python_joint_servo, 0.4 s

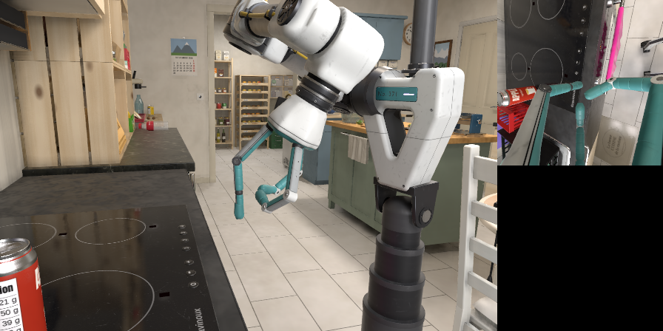R joints 116 -5 -103 79 -91 95 119, 542 121 127, 39 -31 -87, -67 54 -50, 8, tips 0 0 200, 13 8 146, -14 8 146. Torso joints 330. Camera 785 605 325, -45 -86 -22, -89 46 1
arm.servo_j([2.024, -0.090, -1.801, 1.377, -1.586, 1.658, 2.080])
arm.gripper.move(0.008)
arm.move_thumb(0.000, 0.000, 0.200)
arm.move_index(0.013, 0.008, 0.146)
arm.move_middle(-0.014, 0.008, 0.146)
torso.move(0.330)

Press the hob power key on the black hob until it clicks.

arm.servo_j([2.028, -0.096, -1.796, 1.378, -1.579, 1.667, 2.085])
